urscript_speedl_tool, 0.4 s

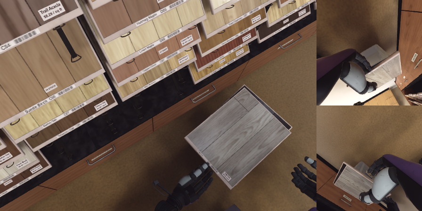R 745 1478 238, -63 18 75, 11 98 -14, 106, tips 26 16 217, 37 148 219, 7 148 220, -22 149 213, -49 153 191. L 249 1588 246, 74 -14 66, -10 -99 -9, 63, tips 26 -37 218, 36 -126 219, 7 -127 219, -22 -128 213, -48 -131 191. Camera 1899, 0 93 36, 100 0 0

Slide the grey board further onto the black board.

speedl(in_tool([0.000, 0.000, 0.000, 0.00, 0.00, 0.00]), a=5) # right
rq_move(94) # right
set_thumb([0.000, 0.000, 0.000]) # right
set_index([0.000, 0.000, 0.000]) # right
set_middle([0.000, 0.000, 0.000]) # right
set_ring([0.000, 0.000, 0.000]) # right
set_little([0.000, 0.000, 0.000]) # right
speedl(in_tool([0.002, -0.007, 0.065, 0.00, 0.00, 0.00]), a=5) # left
rq_move(159) # left
set_thumb([0.000, 0.000, 0.000]) # left
set_index([0.002, -0.001, 0.000]) # left
set_middle([0.000, 0.000, 0.000]) # left
set_ring([0.000, 0.000, 0.000]) # left
set_little([0.000, 0.000, 0.000]) # left
